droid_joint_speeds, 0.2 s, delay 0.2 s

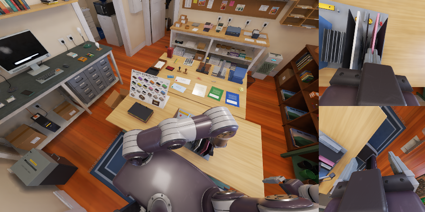R joints 50 12 15 124 0 28 -16, 256 -420 306, 1 -1 -100, -56 -83 0, 94. L joints -50 62 -2 102 83 -22 -37, 439 -128 150, 50 0 -87, 0 -100 0, 4. Torso joints 900. Base. Head 33 54. Camera 4 37 913, 50 32 -81, 54 -84 0

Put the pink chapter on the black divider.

[0.00, 0.01, 0.00, -0.01, 0.00, 0.00, 0.00, 0.00, -0.01, -0.58, -0.33, 0.29, 1.50, -0.15, -1.57, 1.00, 0.000, 0.000, 0.000, 0.00, 0.00, 0.00]
